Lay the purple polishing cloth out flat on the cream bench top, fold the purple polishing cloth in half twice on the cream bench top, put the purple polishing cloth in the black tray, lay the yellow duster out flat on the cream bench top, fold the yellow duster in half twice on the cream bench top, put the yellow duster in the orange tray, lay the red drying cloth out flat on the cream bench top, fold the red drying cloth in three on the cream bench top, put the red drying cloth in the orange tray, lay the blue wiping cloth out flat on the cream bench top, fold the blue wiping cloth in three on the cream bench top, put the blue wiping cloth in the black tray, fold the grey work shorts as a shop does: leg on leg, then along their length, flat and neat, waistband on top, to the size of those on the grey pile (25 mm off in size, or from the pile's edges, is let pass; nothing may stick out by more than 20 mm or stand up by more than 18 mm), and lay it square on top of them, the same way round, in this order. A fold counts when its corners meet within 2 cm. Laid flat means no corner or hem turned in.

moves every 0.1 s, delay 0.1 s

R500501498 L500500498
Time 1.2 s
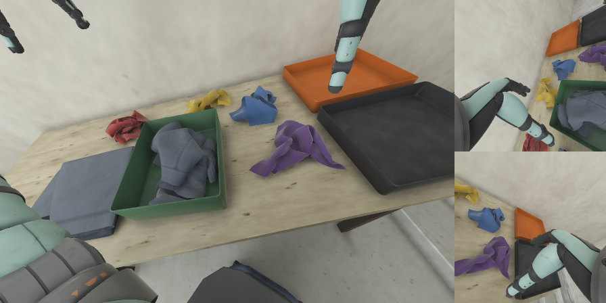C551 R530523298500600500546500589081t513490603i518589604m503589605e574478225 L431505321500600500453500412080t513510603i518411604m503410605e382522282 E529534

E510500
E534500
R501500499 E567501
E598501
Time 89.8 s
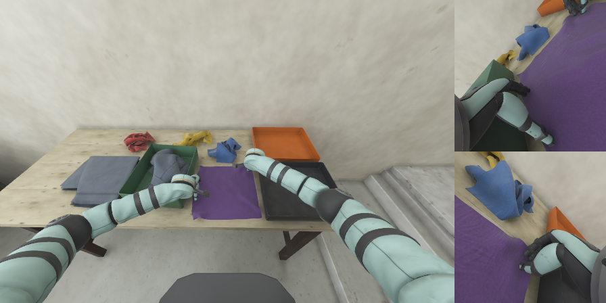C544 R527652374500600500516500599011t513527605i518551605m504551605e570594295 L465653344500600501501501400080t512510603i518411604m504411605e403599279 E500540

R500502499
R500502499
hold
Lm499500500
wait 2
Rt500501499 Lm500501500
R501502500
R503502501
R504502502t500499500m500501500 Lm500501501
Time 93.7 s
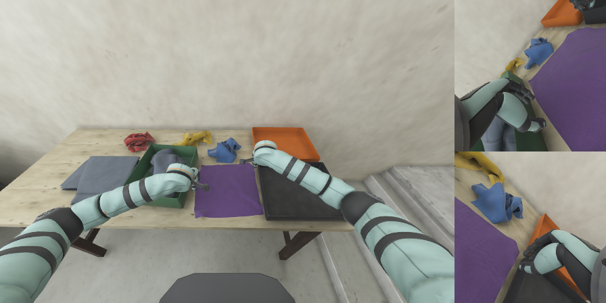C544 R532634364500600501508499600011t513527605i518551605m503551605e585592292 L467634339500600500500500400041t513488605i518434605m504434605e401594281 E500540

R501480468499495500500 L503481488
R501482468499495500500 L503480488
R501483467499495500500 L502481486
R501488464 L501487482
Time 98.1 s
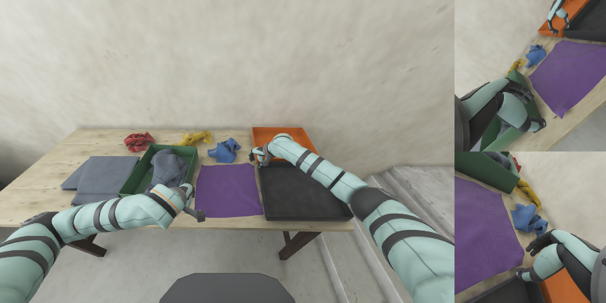C544 R534637371500600499443501582037t513515604i518564605m503564605e589588292 L469618310499600499500499400042t513488604i518433605m504433605e397593278 E500540

hold
hold
hold
hold
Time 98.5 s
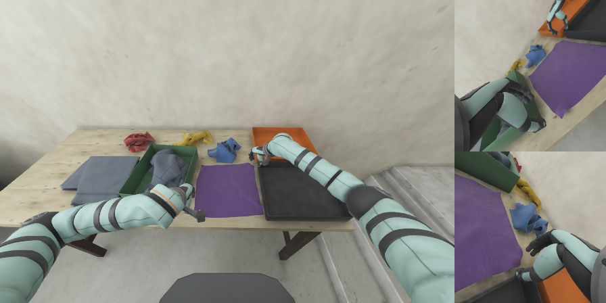C544 R534637373500600500442500582037t513515604i518564605m503564605e587588293 L469618310499600499500499400042t513488604i518433605m504433605e397593278 E500540

hold
R500500499
hold
R500500500
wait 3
R499503500t500503500i500499500m500499500
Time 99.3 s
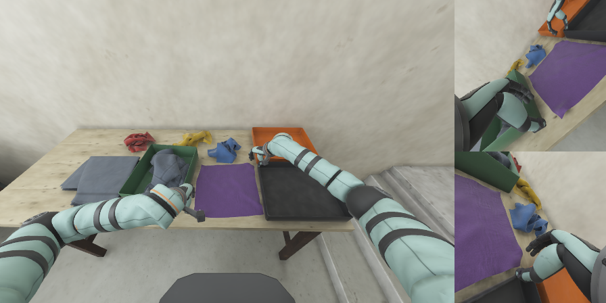C544 R534637373500600500442500582037t513515604i518564605m503564605e587588293 L469618310499600499500499400042t513488604i518433605m504433605e397593278 E500540

R498506502500499500500t500507500i500497500m500498500
R497510505t500502500i500499500m500499500
R497513507t500499500i500499500m500499500
R496514508501500499500
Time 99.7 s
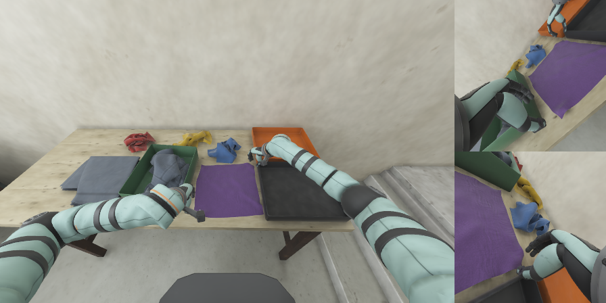C544 R533641375500600499442501581031t513519604i518562605m503563605e585588294 L469618310499600499500499400042t513488604i518433605m504433605e397593278 E500540

R496514508
R497514507
R497513505
R497510501
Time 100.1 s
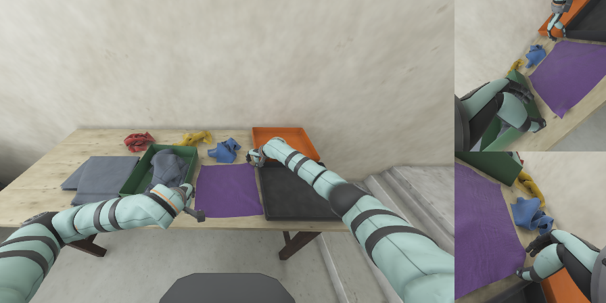C544 R532647378501600500442501581033t513517604i518562605m503563605e578589296 L469618310499600499500499400042t513488604i518433605m504433605e397593278 E500540

R497507498
R499506497
R499506496
R498506496
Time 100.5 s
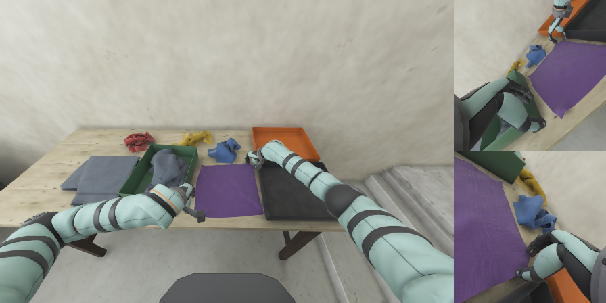C544 R531650378501600500442500581033t513517604i518562605m503563605e575590296 L469618310499600499500499400042t513488604i518433605m504433605e397593278 E500540

R497506497
R498505498
R499503498
hold
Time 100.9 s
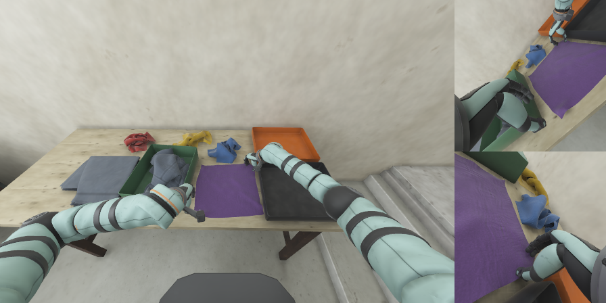C544 R530652377501600500442500581033t513517604i518562605m503563605e575592295 L469618310499600499500499400042t513488604i518433605m504433605e397593278 E500540

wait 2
R500501499
R500503499
R500504499
R500503499
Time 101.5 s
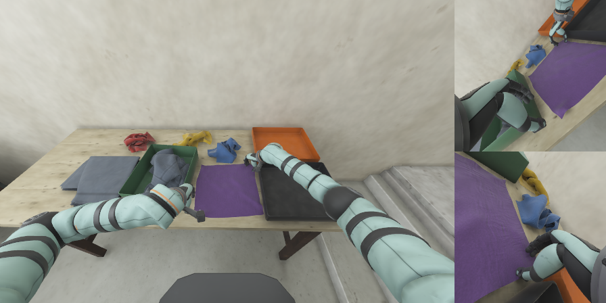C544 R529653377501600500442500581033t513517604i518562605m503563605e575592295 L469618310499600499500499400042t513488604i518433605m504433605e397593278 E500540

R500504499
Rm501500500
hold
R501503499
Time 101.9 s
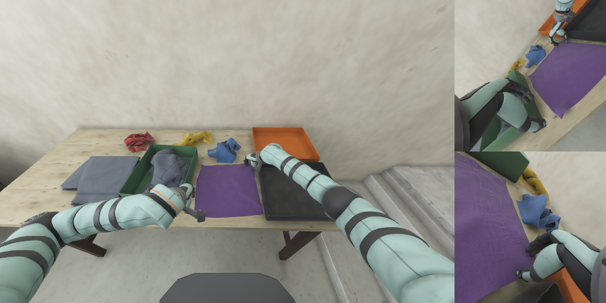C544 R529653377501600500442500581033t512516604i518562605m504562605e574592296 L469618310499600499500499400042t513488604i518433605m504433605e397593278 E500540

hold
R501504499i500501501
Rm500500501
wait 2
Rm500501500
R501504499
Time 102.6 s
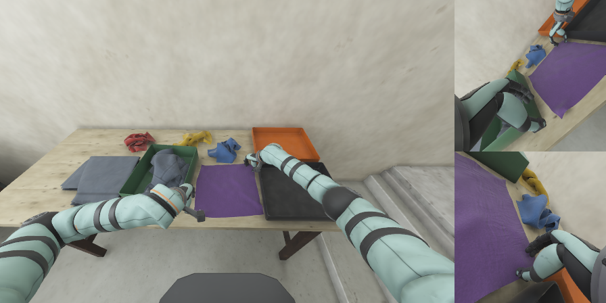C544 R529653377500600501441500581033t513516604i518562606m504562605e574592295 L469618310499600499500499400042t513488604i518433605m504433605e397593278 E500540

Ri500502500
Rm499501501
R501502499
R501500499
R501496500m500501500
R500491500i500499500
R500487499
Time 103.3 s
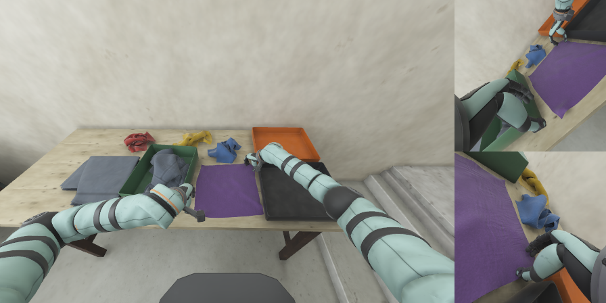C544 R530651377501600500442500581034t513516604i518563606m503563606e575592295 L469618310499600499500499400042t513488604i518433605m504433605e397593278 E500540

R500487498499501500500m500499500
R501485495499503500500
R502482490500506500500
R504481487500508500500
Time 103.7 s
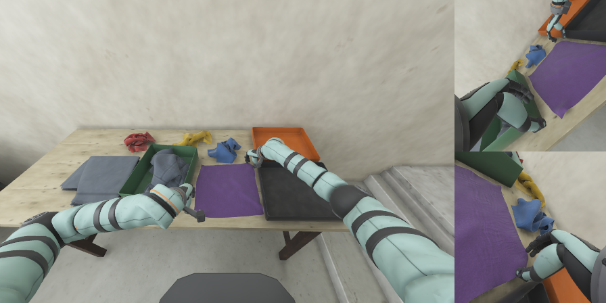C544 R530645376501600499444501583033t513516604i518562606m503562606e578590295 L469618310499600499500499400042t513488604i518433605m504433605e397593278 E500540

R505480487500508501500
R504483488500507501500
R503487490500506500500
R502491494
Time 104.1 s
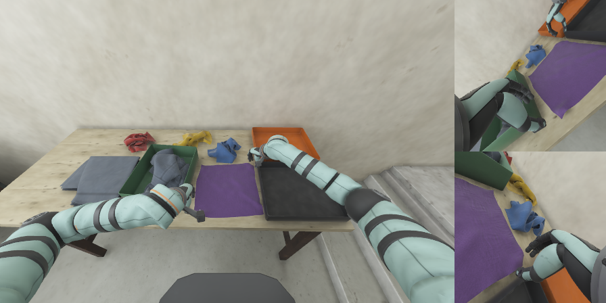C544 R532636371500600500455500589033t513516604i518562606m503562606e587590292 L469618310499600499500499400042t513488604i518433605m504433605e396593278 E500540

R500497497499501500500
hold
hold
hold
R499504502500502500500t500505500i500493500m500494500
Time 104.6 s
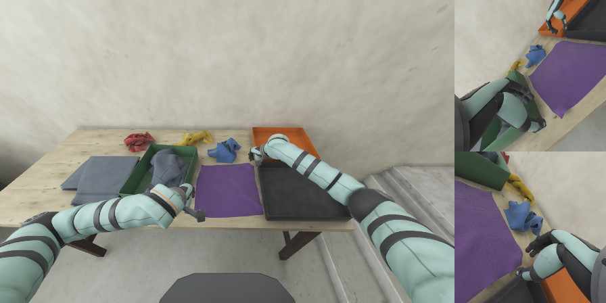C544 R532635370500600499457501590033t513516604i518562606m503562606e588589292 L469618310499600499500499400042t513488604i518433605m504433605e397593278 E500540

R497509505500505500500t500511500i500488500m500488500
R494513508501508500500t500505500i500495500m500496500
R492516510501510500500t500506499i500496499m500498499
R491517510500511499500t500501500i500496499m500497499
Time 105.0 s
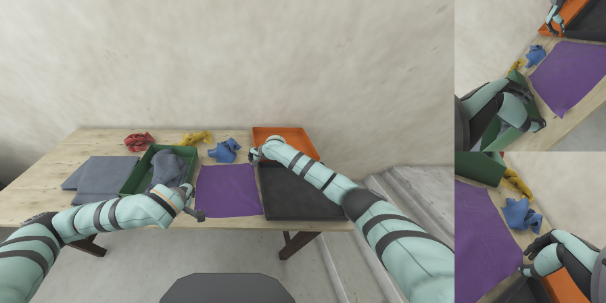C544 R530638372500600499463501593017t513524604i518553606m503554606e584590293 L469618310499600499500499400042t513488604i518433605m504433605e397593278 E500540

R492518510501511499500t500503500m500495500
R493517509501509500500t500503500i500498500
R495515507501507500500t500501500m501500500
R497512503501504500500t500505499i500496499m500499499
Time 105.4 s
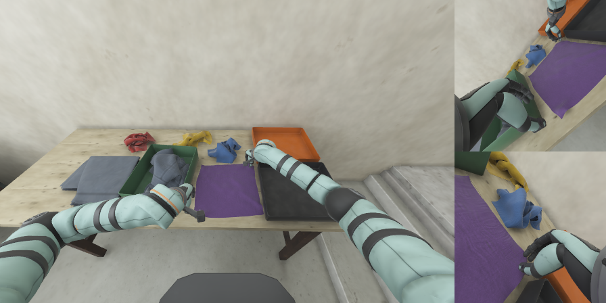C544 R527646377501600499478501598011t513527604i518550605m503551605e575592295 L469618310499600499500499400042t513488604i518433605m504433605e397593278 E500540

R499509500t500499500i500501500m500499500
R501509499t500503499i500499499m500498499
R501509499t501506498i500497499m500497499
R500508499t501509498i500494499m500497499
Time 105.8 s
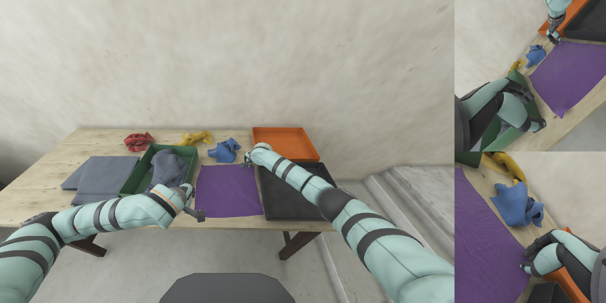C544 R526650378501600500481500598008t513528604i518549605m503550605e572593295 L469618310499600499500499400042t513488604i518433605m504433605e397593278 E500540

R500506499i500496499
Rt499495502i500504501m500502501
hold
hold
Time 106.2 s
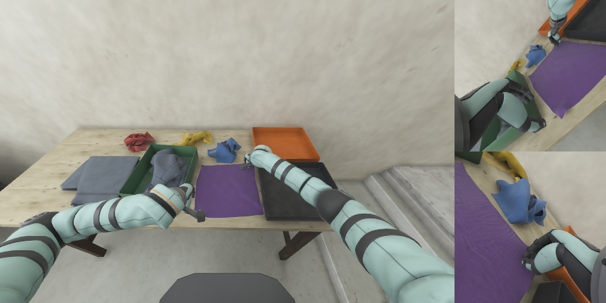C544 R526652378501600500481500598000t514534603i518546604m503547604e571594294 L469618310499600499500499400042t513488604i518433605m504433605e397593278 E500540

hold
hold
R500502499
hold
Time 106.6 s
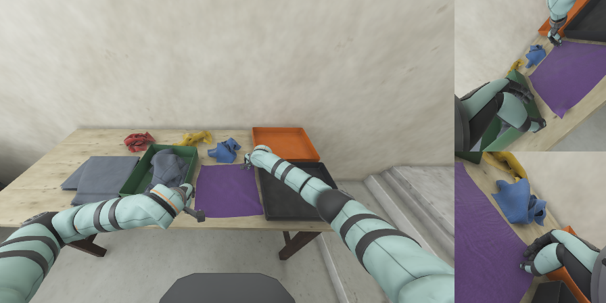C544 R526653378501600500481500598008t513529604i518550605m503549605e571594294 L469618310499600499500499400042t513488604i518433605m504433605e397593278 E500540

R501502499
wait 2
R500501500
hold
R499501498
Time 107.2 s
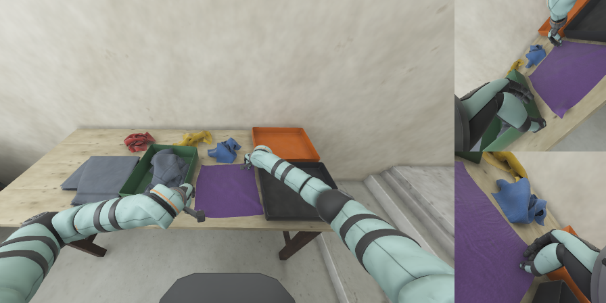C544 R527653378501600500481500598008t513529604i518550605m503549605e571594295 L469618310499600499500499400042t513488604i518433605m504433605e397593278 E500540

R498502497
R497502496
R496501495m500501500
R496502495 L500501499
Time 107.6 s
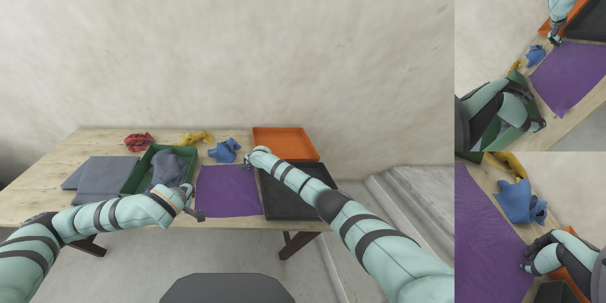C544 R526653377501600500481500598008t512529604i518550605m503549605e571595294 L469618310499600499500499400042t513488604i518433605m504433605e397593278 E500540

R496502495
R496502495t501498501
R496501495i500500501
R495502495m500500501
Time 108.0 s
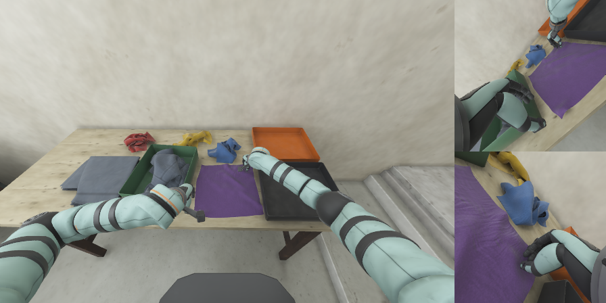C544 R524653375501600500481500598008t512530604i518550605m503550605e571596294 L469618310499600499500499400042t513488604i518433605m504433605e397593278 E500540

R496502495
R496502495
R496502495t501499500
R496502495
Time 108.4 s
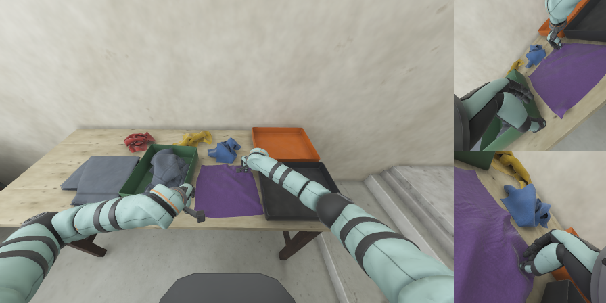C544 R522653374501600500481500598009t512528605i518550606m503550606e571596293 L469618310499600499500499400042t513488604i518433605m504433605e397593278 E500540

R496502495
R496502495499500500500i500501499m500500499
hold
R499501498
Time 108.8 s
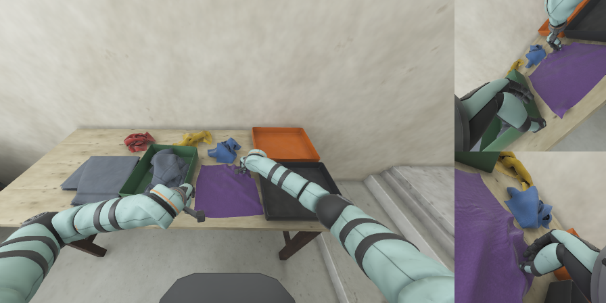C544 R520653372501600500481501598009t513528605i518550605m503550605e571597292 L469618310499600499500499400042t513488604i518433605m504433605e397593278 E500540

hold
Ri500500501m500500501
hold
Rt501500500
R500499499t500501500
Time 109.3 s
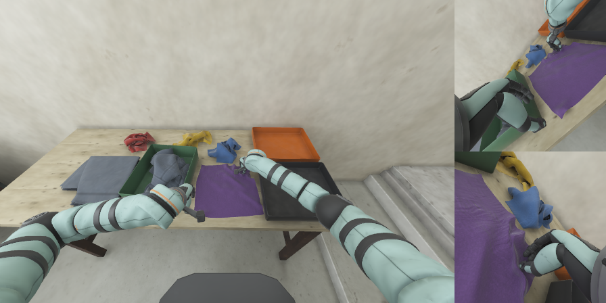C544 R520653372501600499481501598009t513528605i518550606m503550605e571597292 L469618310499600499500499400042t513488604i518433605m504433605e397593278 E500540

R500496499
R501491499
R502488499
R503487498501500501500
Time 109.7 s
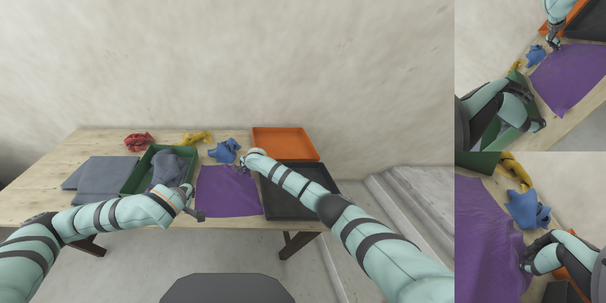C544 R520650371501600499481501598009t513529605i518550606m503550606e571597292 L469618310499600499500499400042t513488604i518433605m504433605e397593278 E500540

R505487497
R511486494
R515485492
R517484492
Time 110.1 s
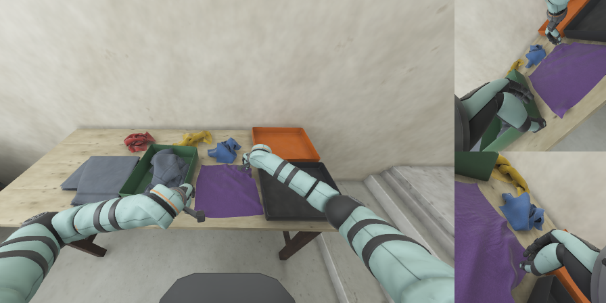C544 R524643370500600500481500598009t513529605i518550606m503550606e576596291 L469618310499600499500499400042t513488604i518433605m504433605e397593278 E500540

R517485493
R513488494
R509492495
hold
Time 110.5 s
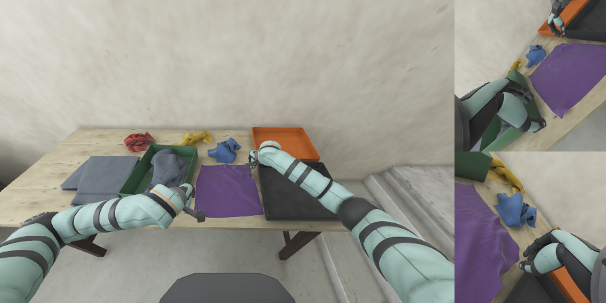C544 R530637367500600500481500598009t513529605i518550606m503550606e584596289 L469618310499600499500499400042t513488604i518433605m504433605e396593278 E500540

R501500499
hold
hold
R497502503500502499500t499497500i500502500m500503500
R493503508500504499500t499491500i500508500m500508500
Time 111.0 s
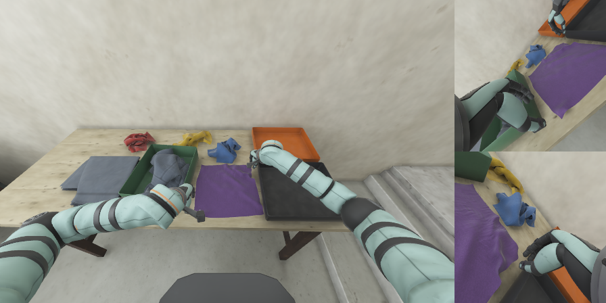C544 R531637367500600500481500598009t513529605i518550606m503550606e585595289 L469618310499600499500499400042t513488604i518433605m504433605e397593278 E500540

R488505512500506500500t500486500i500513500m500513500
R486506516500508500500t500488500i500512500m500512500
R485507517500509500500
R486508517500508500500
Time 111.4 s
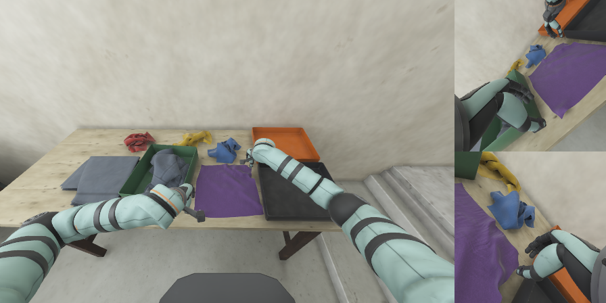C544 R526639372500600499490501600032t513517605i518562606m503562606e577594293 L469618310499600499500499400042t513488604i518433605m504433605e397593278 E500540

R488512513501505499500
R490515509501503499500
R493515506
R495511504
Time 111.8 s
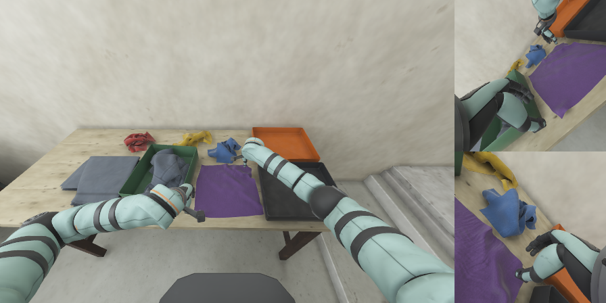C544 R521644378501600499499501600038t512514605i518565606m503565606e565592296 L469618310499600499500499400042t513488604i518433605m504433605e397593278 E500540

R497506502
hold
hold
hold
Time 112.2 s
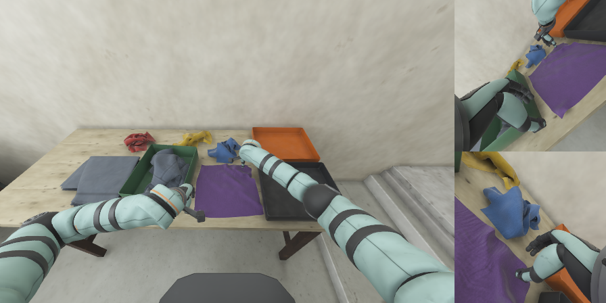C544 R519647380501600499499501600038t512514605i518565606m503565606e562592297 L469618310499600499500499400042t513488604i518433605m504433605e397593278 E500540

R501506498
R501512498501500501500
R501513498
R501512497
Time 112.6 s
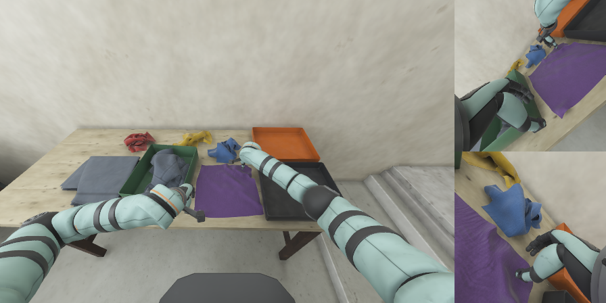C544 R520650380500600500499500600038t512514605i518565606m503565606e562593296 L469618310499600499500499400042t513488604i518433605m504433605e397593278 E500540

R500508498
hold
hold
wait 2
R501501499
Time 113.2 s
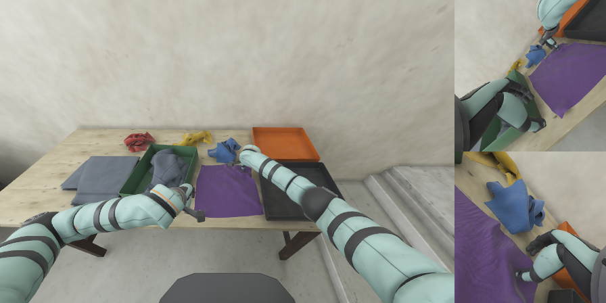C544 R520652379500600500499500600038t512514605i518565606m503565606e561594296 L469618310499600499500499400042t513488604i518433605m504433605e397593278 E500540

R501502499
R500503499
hold
hold
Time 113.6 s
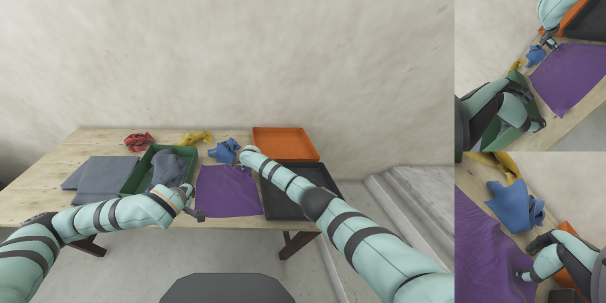C544 R520653379500600500499500600038t512514605i518565606m503565606e561594296 L469618310499600499500499400042t513488604i518433605m504433605e397593278 E500540

hold
Rt501507500i500493500m500494500
Rt501512500i500488500m500488500
Rt501513500i500487500m500487500
Rt500511500i500493500
R501503500t500505499i500494499m500494499
